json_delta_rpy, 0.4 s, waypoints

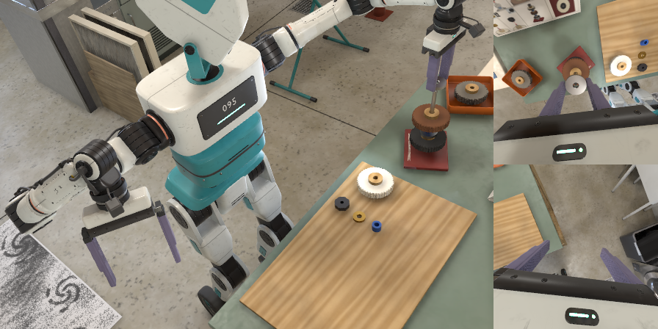R 367 -443 340, 31 -14 -94, -42 -91 0, 128. L 475 476 286, 0 0 -100, 0 -100 0, 51. Camera 982 -548 1166, -57 39 -72, 68 72 -15

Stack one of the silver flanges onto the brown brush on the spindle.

{"right": {"position": {"x": -0.1, "y": -0.2, "z": 0.2}}, "left": {"position": {"x": 0.0, "y": -1.4, "z": -8.8}, "rotation": {"roll": 0.0, "pitch": 0.1, "yaw": 0.1}, "grip": 0.35}}
